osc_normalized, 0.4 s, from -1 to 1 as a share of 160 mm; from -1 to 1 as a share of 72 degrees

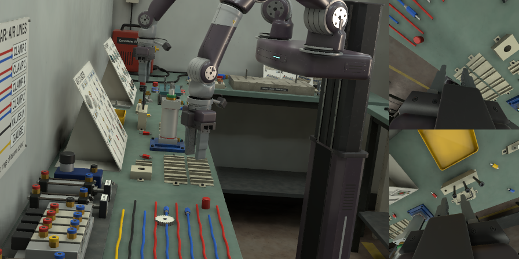R 480 -412 191, 0 1 -100, -47 -88 0, 32. L 473 337 111, 0 0 -100, 34 -94 0, 39. Base. Camera 930 1868 543, -27 -93 -22, -96 26 9

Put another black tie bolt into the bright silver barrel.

[0.000, -0.007, -0.002, 0.002, 0.002, -0.004, 0.39, 0.000, 0.002, -0.001, 0.000, 0.000, 0.000, 0.18, 0.000, 0.000, 0.000]
